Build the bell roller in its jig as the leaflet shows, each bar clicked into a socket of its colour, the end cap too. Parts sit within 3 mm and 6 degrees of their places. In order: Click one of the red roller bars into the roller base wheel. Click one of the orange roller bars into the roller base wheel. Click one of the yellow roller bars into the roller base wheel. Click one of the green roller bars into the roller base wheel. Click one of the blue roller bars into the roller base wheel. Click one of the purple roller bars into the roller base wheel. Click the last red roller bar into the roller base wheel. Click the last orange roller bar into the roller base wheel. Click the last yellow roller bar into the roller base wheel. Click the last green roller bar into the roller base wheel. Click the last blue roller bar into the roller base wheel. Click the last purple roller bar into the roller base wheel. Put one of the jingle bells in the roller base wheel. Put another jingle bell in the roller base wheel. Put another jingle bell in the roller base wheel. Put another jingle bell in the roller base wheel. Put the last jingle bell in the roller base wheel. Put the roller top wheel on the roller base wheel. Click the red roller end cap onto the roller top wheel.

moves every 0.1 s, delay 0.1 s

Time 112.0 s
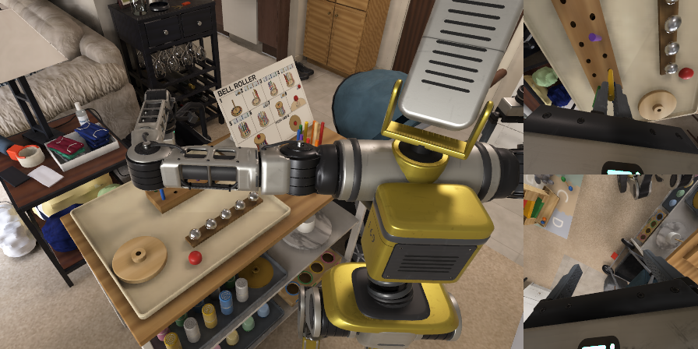C542 R667643440500600500400500503110e705617386 L435671455500600500522500402011e445613384

L543499508500498500500
L549500509499498500500
L552500509
L552500508500498499500
L551501507500498499500
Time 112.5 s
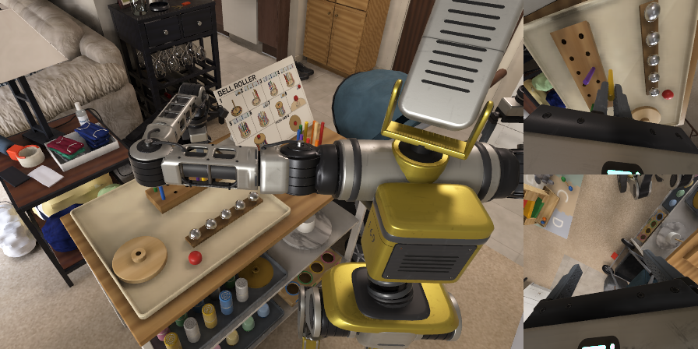C542 R667643440500600500400500504110e705617386 L460671460499600500525500403011e445615390

L551501508500498499500
L552501509500498500500
L552501509500498500500
L551500509500498500500e509506534
L551500509500498499500
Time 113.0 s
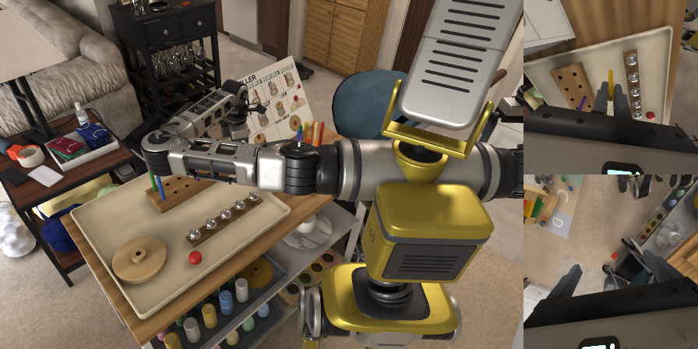C542 R667643440500600500400500503110e705617386 L488671464500600500529500404011e449619406

L552501509500498499500
L552502508500498500500
L551501508500498500500
L551500508500498500500
L551500508500498500500
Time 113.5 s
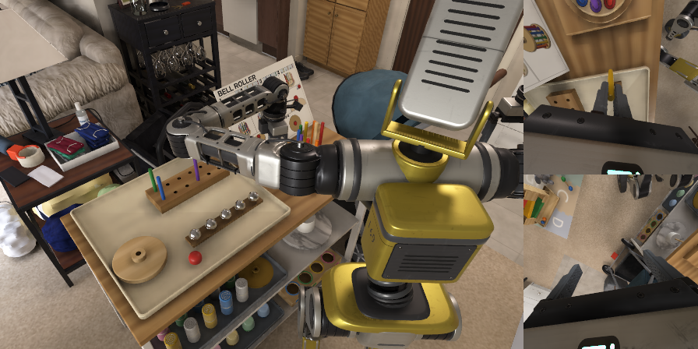C542 R667643440500600500400500503110e705617386 L515672469500600500532500405011e460624427

L551500509501498499500
L551500509501498499500
L550500508500498500500e537501531
L548500508500498500500
L542500509
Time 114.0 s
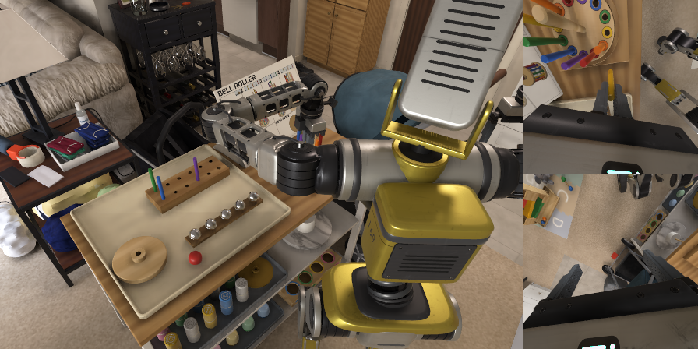C542 R667643440500600500400500503110e705616386 L543672473499600500536500407011e480626445

L534500510500499499500
L523501515500498500500
L514502519501498500500
L505502521
L498502519500499499500
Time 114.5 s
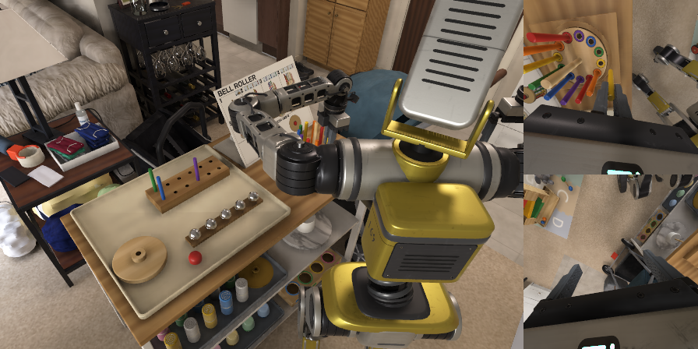C542 R667643440500600500400500503110e705616386 L557672481500600500539500408011e492626451

L496501513
L497501508
L498502504
L499504501
L499504500
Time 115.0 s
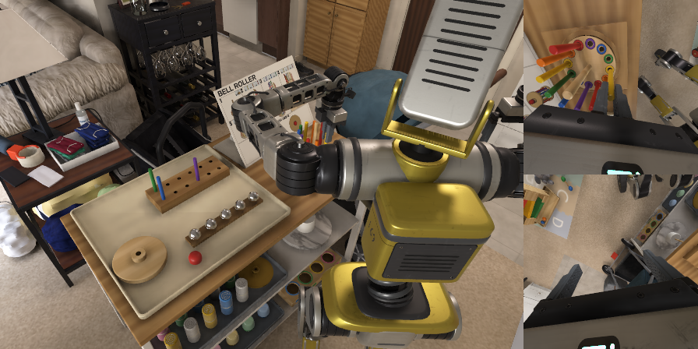C542 R667643440500600500400500503110e705616386 L555673486500600500539499408011e492626452

L500503500
L500502500
hold
hold
hold
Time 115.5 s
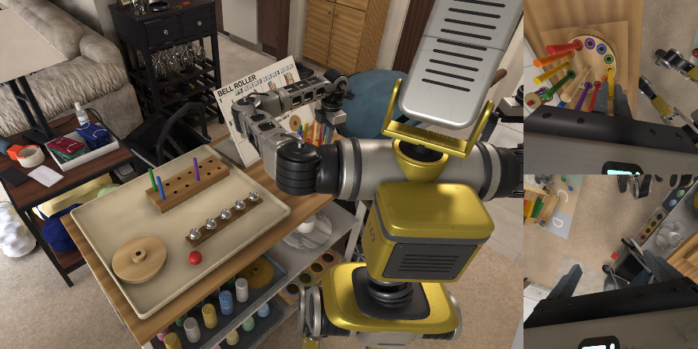C542 R667643440500600500400500503110e705616386 L555674486500600500540499408011e492627451

L500501500
L499503501
L499505501
L499505501
L499505500
L499505500
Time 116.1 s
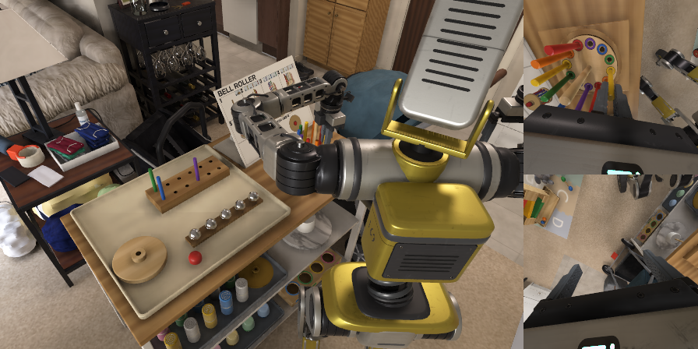C542 R667643440500600500400500503110e705616386 L555677487500600500540500408011e492628451

L500504500
L500504500
L500505499
L500506500
L500503500
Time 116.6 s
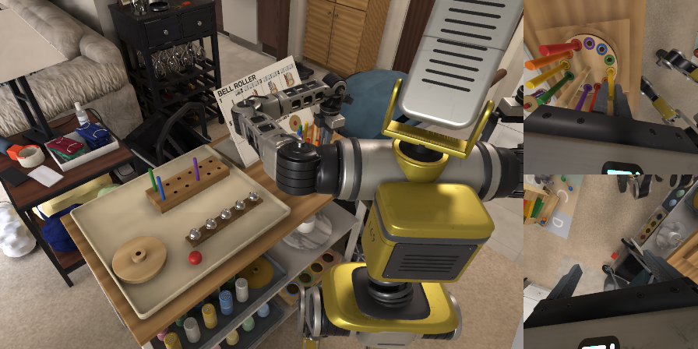C542 R667643440500600500400500503110e705616386 L555679487500600500540499408011e492629451

L500502500
L500503500
hold
L500503500
L500503501
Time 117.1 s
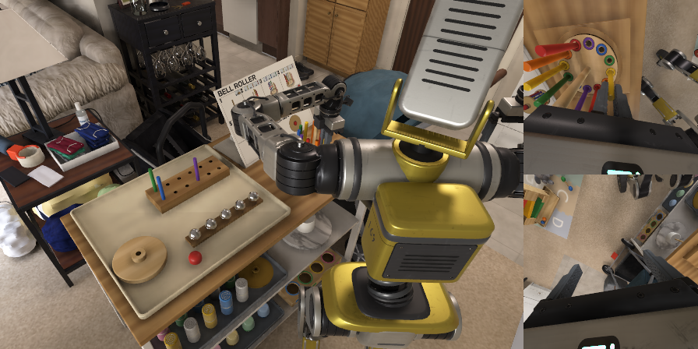C542 R667643440500600500400500503110e705616386 L555680486500600500540500408011e492629451

L500504501
L500505501
hold
L500507500
hold
L500501501
hold
